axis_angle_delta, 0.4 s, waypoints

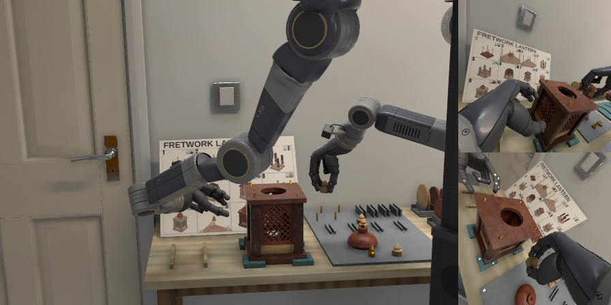R 391 -80 177, 0 0 -100, 100 9 0, 18, tips 15 29 124, 24 61 125, 6 63 125, -10 43 56, -22 42 51. L 502 165 144, -35 -80 -49, -84 51 -22, 51, tips 15 -14 125, 24 -80 126, 6 -80 126, -10 -40 66, -21 -39 59. Base. Camera -661 887 581, 82 -53 -21, -54 -84 -3

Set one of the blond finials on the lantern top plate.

right position: 7.5 2.9 2.7; rotation: 0.00 -0.03 1.00 16.0; gripper: 0.3; thumb: 0.2 1.8 -0.5; index: -0.2 -0.8 -0.3; middle: 0.0 -1.0 -0.4; ring: 0.0 0.0 0.0; little: 0.1 -0.1 0.1
left position: 0.0 0.0 0.0; gripper: 5.1; thumb: 0.0 0.0 0.0; index: 0.0 0.0 0.0; middle: 0.0 0.0 0.0; ring: 0.0 0.0 0.0; little: 0.0 0.0 0.0
base: 0.0 0.0 0.0
